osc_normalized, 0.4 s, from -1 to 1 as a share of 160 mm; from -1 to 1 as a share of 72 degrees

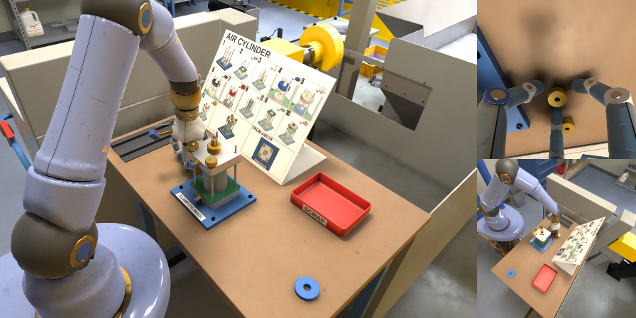R 468 197 15, 0 0 -100, 78 63 0, 43, tips 0 -28 147, 28 16 146, -24 14 146. Base. Camera 1 -407 646, 57 52 -64, 69 -72 3

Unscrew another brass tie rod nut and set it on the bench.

[0.001, 0.001, 0.063, 0.000, 0.000, 0.000, 0.40, 0.000, 0.000, 0.000, 0.000, 0.000, 0.000, 0.000, 0.000, 0.000, 0.000, 0.000, 0.000]
